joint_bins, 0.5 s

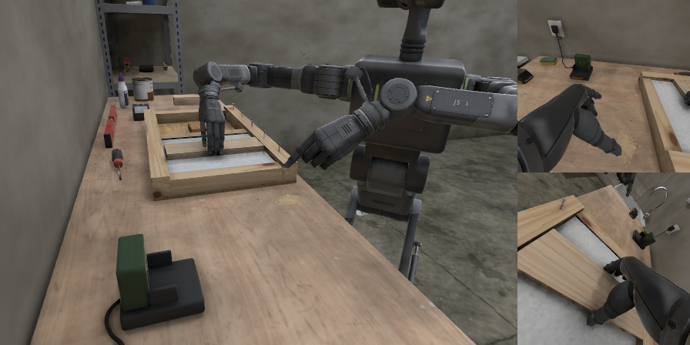R joints 103 115 -94 110 115 -68 -56, 287 -503 70, 8 -6 -99, 70 71 1, 96, tips 14 -9 124, 21 103 125, 4 105 126, -13 106 122, -27 98 106. L joints 98 18 -88 104 64 -47 90, 444 -157 149, -19 -59 -78, -94 34 -3, 72, tips 15 12 123, 15 -105 124, 6 -44 74, -10 -40 67, -21 -39 60. Torso joints 260. Camera 1122 49 426, -82 -39 -41, -44 90 3

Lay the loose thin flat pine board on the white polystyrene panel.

129 124 170 130 136 94 151 255 129 128 128 128 129 128 128 128 128 128 128 128 127 130 127 128 128 128 128 128 128 128 189 128 128 128 128 128 128 128 128 128 128 128 128 128 128 128 128
